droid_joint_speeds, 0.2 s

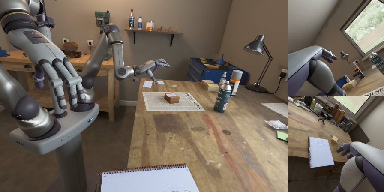R joints -14 -7 95 -35 62 26, 415 -356 1194, 0 0 -100, 98 -18 0, 106, tips 17 -25 128, 30 128 130, 6 129 130, -19 129 126. L joints -11 19 143 -135 97 151, 524 298 1094, 65 56 -52, -39 -34 -86, 106, tips 17 12 136, 28 -115 137, 5 -116 138, -11 -30 88. Camera 735 -618 1365, -30 86 -41, 93 35 6

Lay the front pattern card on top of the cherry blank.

done
